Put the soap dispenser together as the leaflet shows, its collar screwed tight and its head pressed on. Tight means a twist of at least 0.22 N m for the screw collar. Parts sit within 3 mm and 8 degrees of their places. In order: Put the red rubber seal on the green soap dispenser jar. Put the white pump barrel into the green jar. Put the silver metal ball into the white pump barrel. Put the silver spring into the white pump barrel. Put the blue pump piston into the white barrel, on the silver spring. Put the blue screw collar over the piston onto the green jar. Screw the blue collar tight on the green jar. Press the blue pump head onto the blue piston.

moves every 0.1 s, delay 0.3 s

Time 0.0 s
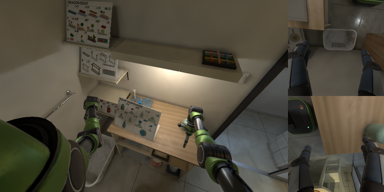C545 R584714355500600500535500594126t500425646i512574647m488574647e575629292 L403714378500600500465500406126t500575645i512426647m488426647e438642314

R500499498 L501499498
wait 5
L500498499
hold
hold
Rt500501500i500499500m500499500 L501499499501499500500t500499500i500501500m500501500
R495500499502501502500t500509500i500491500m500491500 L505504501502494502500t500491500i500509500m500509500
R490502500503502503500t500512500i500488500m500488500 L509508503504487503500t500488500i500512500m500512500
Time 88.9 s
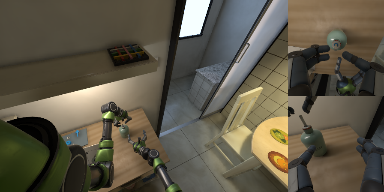C545 R490716361478531592597500524105t500438646i512561647m488561647e551658244 L463700374495600500593505537029t500523629i512477631m488477631e456659282

Lt500507507i500494506m500494506
Lt500523516i500478515m500478515
Lt500539516i500461516m500461516
Lt500539509i500458508m500458509
hold
Lt500513499i500486498m500486498
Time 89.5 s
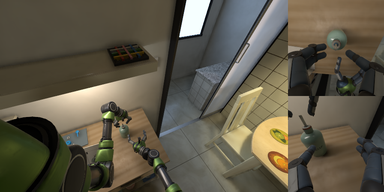C545 R490716361478531592597500524105t500438646i512561647m488561647e551658244 L463700374495600500593505537073t500546644i512455646m488456645e456659282

Lt500507499m500495499
hold
R502499499 L501498500501501501500t500497500i500505500m500504500
R507498498501499501500 L501496504502506503500t500488500i500512500m500513500
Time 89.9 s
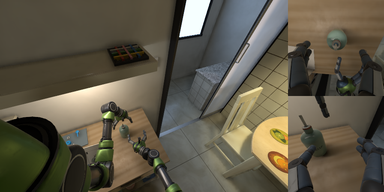C545 R490716361478531592597500524105t500438646i512561647m488561647e551658244 L463700374495600500593505537126t500572646i512428647m488428647e456659282

R513497497502498501500 L502493509504512505500i500512500
R518495496503497501500 L503491514506518508500t500490500i500511500m500511500
R521494496503496501500 L504489517507521510500t500490500i500511500m500511500
R522494495503496501500 L504488519508522510500t500489500i500512500m500512500
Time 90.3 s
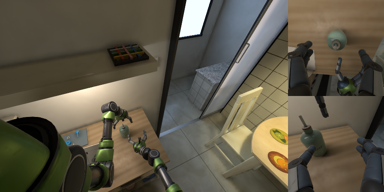C545 R491716360477530592597500524105t500438646i512561647m488561647e552658243 L463700375493600502594506532110t500565646i512438647m488437647e457659283

R522495494503496501500 L504487518508523510500t500490500i500511500m500511500
R522495494503497501500 L504487518508523510500t500490500i500512500m500511500
R523494494 L504487518508524510500t500490500i500512500m500512500
R523494494502498501500 L503488517508524510500t500490500i500512500m500512500
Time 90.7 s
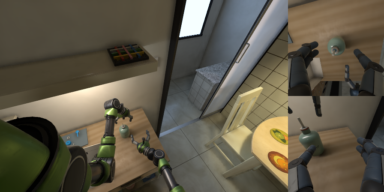C545 R497714360473527592596501528105t500438646i512561647m488561647e554659241 L463697380485598511598514514088t500554646i512449647m488449647e457658286

R524493494 L503488516508524510500t500489500i500512500m500512500
R525493494 L502488515508524510500t500489500i500505500m500505500
R524493494 L502489514508524510500t500495500i500505500m500505500
R523493494500500499500 L501490513508524510500t500494500i500503500m500504500
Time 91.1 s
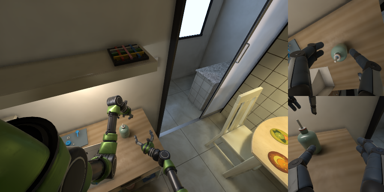C545 R504713358470525592595501530105t500438646i512561647m488561647e557660238 L464693387479595524597524490062t500542646i512463647m488462647e458657290

R523493495499501498500 L500490512508524509500t500497499i500504500
R522493495 L500492510507524509500t500497500i500502500
R521494495499502498500 L499493508507524509500t500498500
R518494496499502499500 L499494506507524509500t500499500
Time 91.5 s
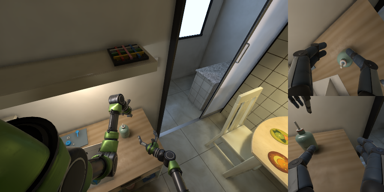C545 R511711357470525592595501531105t500438646i512561647m488561647e559660234 L464690392477590538588536469048t500533646i512469647m488468647e459656292

R516495497499503499500 L498495504507524509500
R514495498498503499500 L497497501506524509500
R513496498498503499500 L496498499505522508500
R512496498498503499500 L496499498504519507500
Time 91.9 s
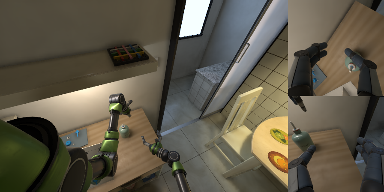C545 R517709356472527592596499529105t500438646i512561647m488561647e560661230 L464688395480584550573547450044t500531646i512470647m488470647e459656292

R511497498 L496499497503515505500
R508498498499502499500 L498499498502510504500
R505498499 L499499498
hold
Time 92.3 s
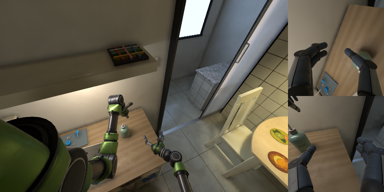C545 R521708355475529592596499527105t500438646i512561647m488561647e561661228 L463687396486580559556555438044t500531646i512470647m488470647e459657290

hold
hold
hold
B498503505
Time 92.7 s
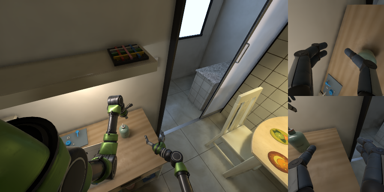C545 R523708355476530592597498525105t500438646i512561647m488561647e561661227 L463687395488579560550557435044t500531646i512470647m488470647e459657290

B491511518
B481521535
B472529550
B468534559
B468535559
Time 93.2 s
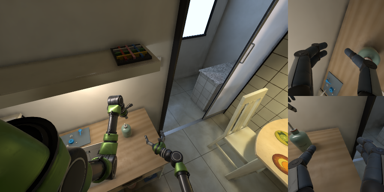C545 R521708355476530592597499525105t500438646i512561647m488561647e557661226 L461687395487579560550558435044t500531646i512470647m488470647e455657288

B473530551
B481521537
B491510519
hold
